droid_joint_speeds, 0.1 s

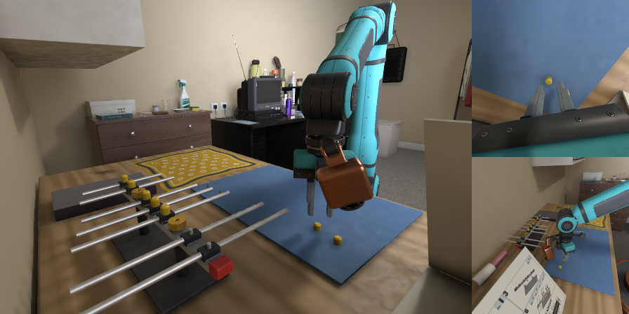R joints -4 3 113 0 64 -21, 647 46 57, 0 0 -100, -42 91 0, 26. Base. Camera 1112 200 303, -75 -60 -27, -62 79 -3

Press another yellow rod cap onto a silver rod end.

[0.01, 0.01, 0.02, 0.00, -0.04, -0.01, 0.77, 0.000, 0.000, 0.00]
